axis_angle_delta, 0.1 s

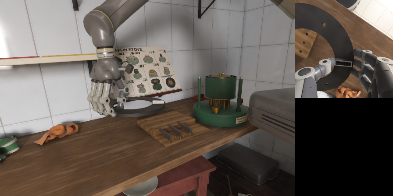R 347 537 181, 3 -2 -100, -75 67 -4, 47, tips 0 -35 176, 30 32 178, 0 36 178, -30 32 178. Base. Camera -228 487 355, 96 -12 -25, -14 -99 -6

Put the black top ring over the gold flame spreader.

position: 0.6 -2.3 2.1; rotation: -0.77 -0.21 0.61 0.9; gripper: 3.2; thumb: 0.0 2.0 -0.6; index: 0.0 -0.8 -0.2; middle: 0.0 -1.4 -0.3; ring: 0.0 -0.8 -0.2
base: 0.0 0.0 0.0
